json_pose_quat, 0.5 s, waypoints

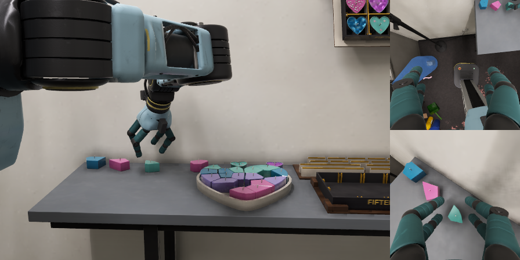R 676 -130 915, 37 33 -87, 66 -75 0, 36, tips 19 -26 131, 19 25 131, -19 34 131, -19 -32 131. L 323 201 1214, 20 0 -98, 0 -100 0, 112, tips 19 66 131, 19 -66 131, -19 -66 131, -19 66 131. Base. Camera -357 -456 1197, 96 18 -22, 19 -98 -1
{"right": {"position": [0.676, -0.130, 0.915], "rotation": [0.092, -0.903, -0.342, -0.242], "gripper": 0.036, "thumb": [0.019, -0.026, 0.131], "index": [0.019, 0.025, 0.131], "middle": [-0.019, 0.034, 0.131], "ring": [-0.019, -0.032, 0.131]}, "left": {"position": [0.323, 0.201, 1.214], "rotation": [0.000, -0.995, 0.002, -0.099], "gripper": 0.112, "thumb": [0.019, 0.066, 0.131], "index": [0.019, -0.066, 0.131], "middle": [-0.019, -0.066, 0.131], "ring": [-0.019, 0.066, 0.131]}, "base": [0.000, 0.000, 0.000]}

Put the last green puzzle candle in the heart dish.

{"right": {"position": [0.680, -0.131, 0.906], "rotation": [0.066, -0.934, -0.245, -0.250], "gripper": 0.039, "thumb": [0.019, -0.028, 0.131], "index": [0.019, 0.028, 0.131], "middle": [-0.019, 0.028, 0.131], "ring": [-0.019, -0.028, 0.131]}}
